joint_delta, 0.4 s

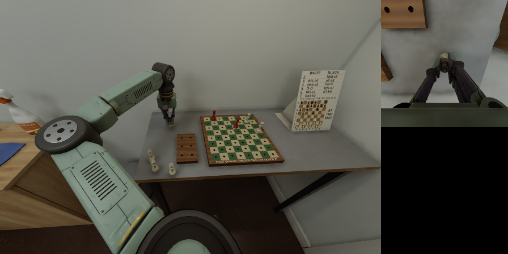R joints -57 103 83 91 77 96 144, 756 91 54, -1 0 -100, 0 100 0, 14. Torso joints 593. Base. Camera 239 -2 488, 73 -2 -68, -3 -100 0

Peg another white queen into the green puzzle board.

R502512488493488513500495
